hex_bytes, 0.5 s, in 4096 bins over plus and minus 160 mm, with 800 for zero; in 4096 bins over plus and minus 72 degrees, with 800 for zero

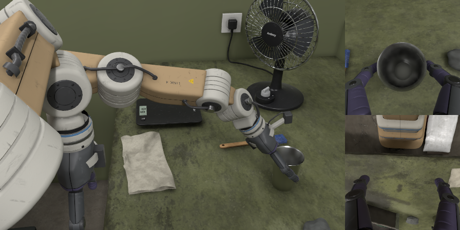R -139 443 394, 0 100 0, -7 0 100, 126, tips 0 -74 146, 0 74 147. L 285 604 704, 64 77 5, 8 0 -100, 87, tips 0 51 146, 0 -52 146. Camera 678, 0 54 84, 100 1 0

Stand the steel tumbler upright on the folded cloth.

8008018008008008000008008008008008008008007FD8008008008006BB8007E680180086E7FF
